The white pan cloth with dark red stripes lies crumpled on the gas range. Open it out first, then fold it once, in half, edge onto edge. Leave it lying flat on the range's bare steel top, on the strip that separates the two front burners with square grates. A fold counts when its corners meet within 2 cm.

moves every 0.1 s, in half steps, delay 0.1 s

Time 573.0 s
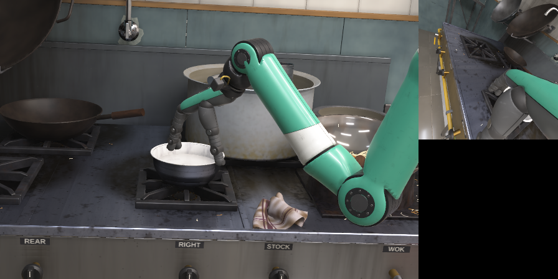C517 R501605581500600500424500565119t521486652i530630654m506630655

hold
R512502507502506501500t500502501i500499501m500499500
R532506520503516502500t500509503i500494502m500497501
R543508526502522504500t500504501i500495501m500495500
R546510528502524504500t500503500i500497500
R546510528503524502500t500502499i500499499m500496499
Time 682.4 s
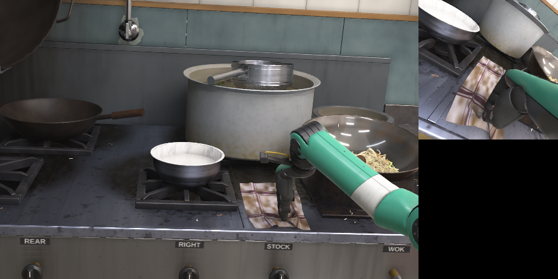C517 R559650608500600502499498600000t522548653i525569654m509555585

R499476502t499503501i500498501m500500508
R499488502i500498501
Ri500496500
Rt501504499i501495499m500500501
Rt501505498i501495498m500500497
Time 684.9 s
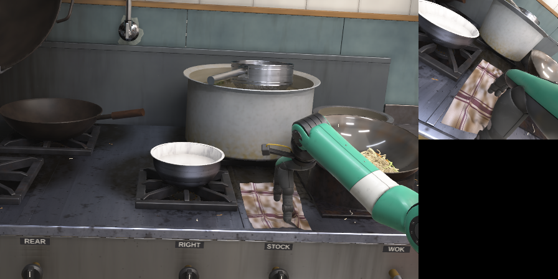C517 R558646609500600502495498600109t522495653i530622655m506625654

R500504500500496500500t500505500i500496500m500495500
R500504500i500496500m500495500
R501504498500498500500t500505500i500496500m500495500
R501504498499496502500t500504500i500496500m500495500
R500502500t500505500i500496500m500495500
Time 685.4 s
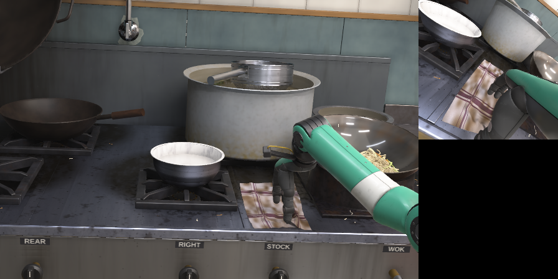C517 R559647609500600502493498600096t522501653i530616655m506617654

R499502502500498500500t500504500i500496500m500495500
R500504500500496500500t500505500i500496500m500495500
R500504500500496500500t500504500i500496500m500495500
Rt500505500i500496500m500495500
R500502500500498500500t500504500i500496500m500495500
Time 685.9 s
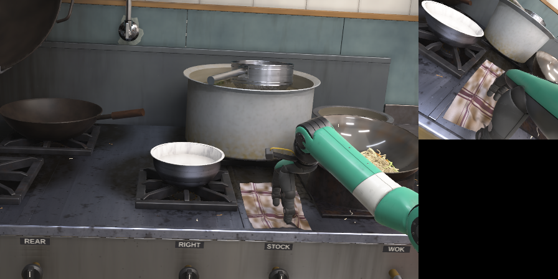C517 R558649609500600502490498599082t522508653i530610655m506609654

R500504500500496500500t500504500i500496500m500495500
R501504498t500504500i500496500m500495500
R500504500500498500500t500504500i500496500m500495500
R498504499500496500500t500504500i500496500m500496500
R498506499t500504500i500495500
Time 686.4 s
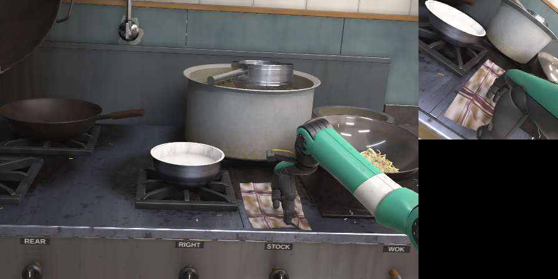C517 R559650609500600501487499599069t522514653i530604655m506602654

R500510500t500503500i500498500
R500514500t500511499i500493499m500496499
R501516498t500502500i500498500m500499500
R500512500t500498500i501500500
R500504500i500502500
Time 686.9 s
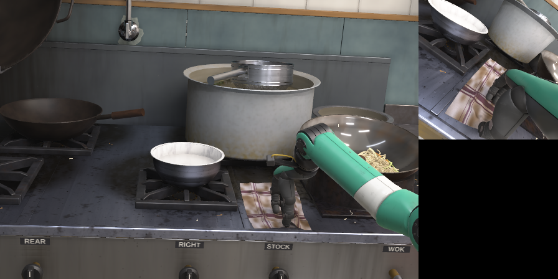C517 R558653609500600501486499599054t522522653i530596654m506597654

Rt500495500
Rt500495501
hold
Rt500500501i500498500m500498500
Rt500505500i500495500m500495500
hold
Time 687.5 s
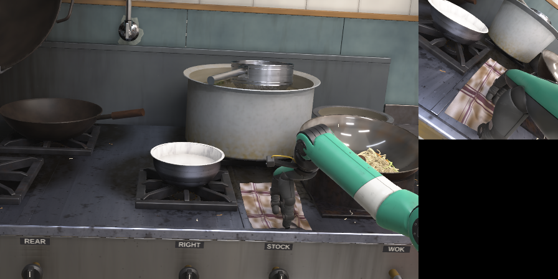C517 R558653609500600501486499599059t521518654i530597654m506597654

Ri500495500m499495500
Rt500505500i500495500m499495500
Rm500495500
Rt500505500i500496500m500495500
Rt500506499i500496500m500495500
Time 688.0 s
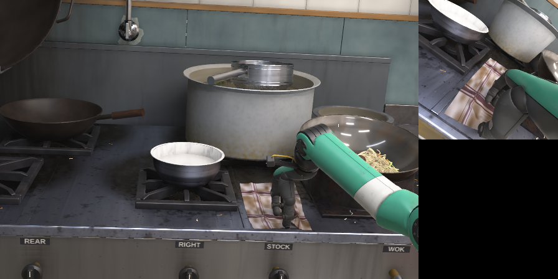C517 R558653608500600501486499599049t521520654i530590654m506589654

Rt500507499i500496500m500495500
Ri500496500m500495500
Rt500505500i500496500m500495500
Rt500504500i500496500m500495500
Rt500505500i500496500m500495500
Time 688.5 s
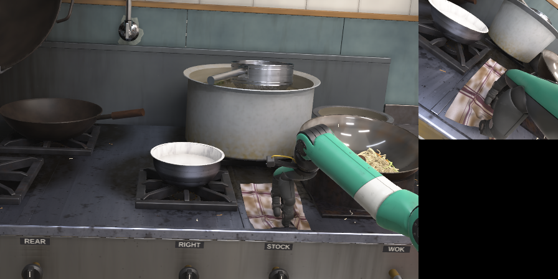C517 R558653609500600501486499599036t521526653i530583654m506581654

Rt500505500i500496500m500495500
Rt500506500i500496500m500495500
Rt500506500i500495500m500495500
Rt500506500i500495500m500495500
Rt500507500i500495500m500495500
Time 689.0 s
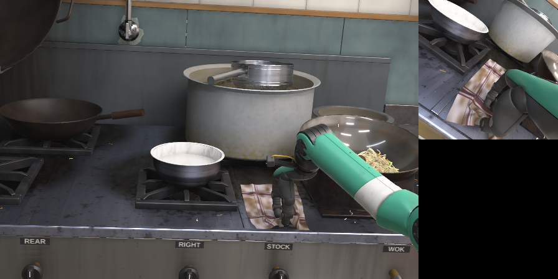C517 R558653609500600501486499599024t521531653i530577655m506573655

Rt500507500i500495500m500495500
Rt500507500i500495500m500495500
Rt500508500i500495500m500494500
Rt500508499i500495500m500494500
Rt500509499i500495500m500494500
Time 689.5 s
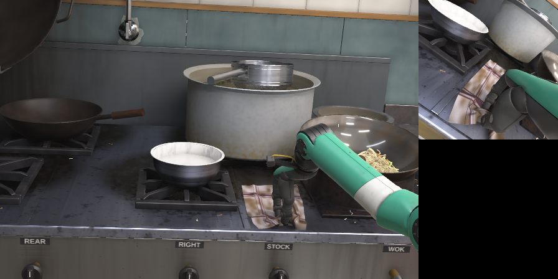C517 R558653609500600501486499599009t521538654i529569655m506565655

Rt500508500i500494500
Rt500507500i500494500
Rt500507500i500495499
Rt500509499
Rt500506498i500496499m500499499
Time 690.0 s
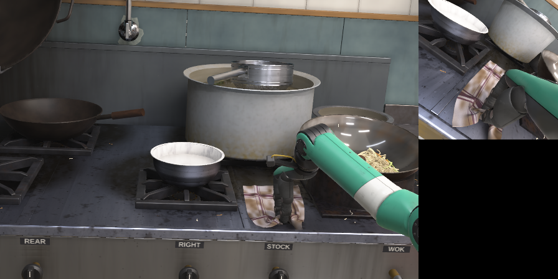C517 R558653609500600501486499599000t521544655i530563655m506561655

Rt501508498i500495499
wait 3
R500502500
R500496500
R500490500
R501482498
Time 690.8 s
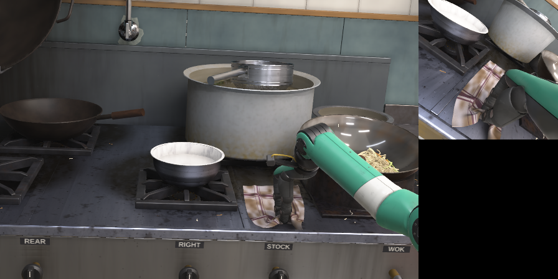C517 R558652609500600501486499599000t521545655i530563655m506560655

R499476497
R500474496
R499472497
R499474497
R501482498
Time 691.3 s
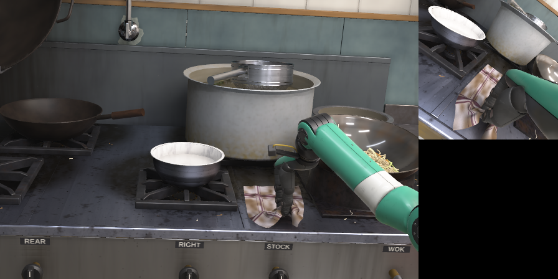C517 R558645608500600502486498599000t521545655i530563655m506560655

hold
hold
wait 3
R500498500
R498486499
R499474497
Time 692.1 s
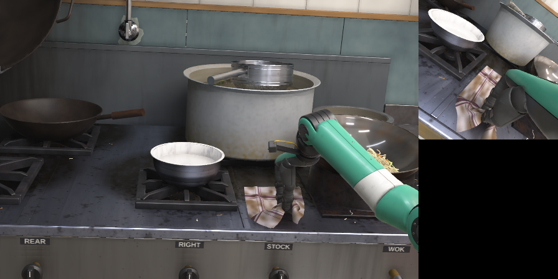C517 R559643607500600501486499599000t521545655i530563655m506560655

R500476491499500497500
R500488484
R498500478498500495500
R499510474498500492500
R498518476499500493500
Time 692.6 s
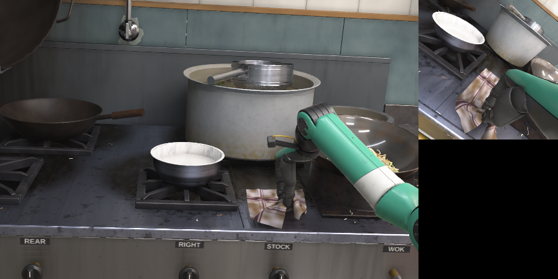C517 R558640603503600501486500599000t521545655i530563655m506560655

R500522479498500495500
R501526482498500496500
R499528486498500496500
R499528486498500496500
R499526486497500498500
